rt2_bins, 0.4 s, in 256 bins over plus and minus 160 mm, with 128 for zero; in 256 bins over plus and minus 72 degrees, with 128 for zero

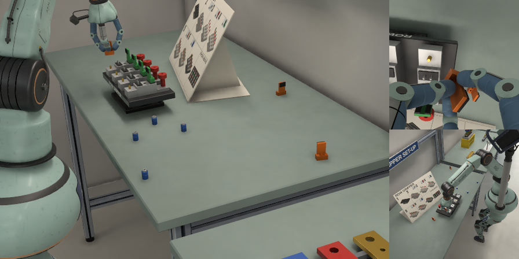R 313 484 141, 8 2 -100, 39 92 5, 11, tips 0 -7 141, 16 3 145, -17 3 145. Base. Camera -128 -1337 724, 33 84 -43, 92 -39 -6

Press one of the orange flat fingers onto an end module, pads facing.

0 135 114 129 133 129 73 255 128 128 128 128 128 128 128 128 128 128 128 128
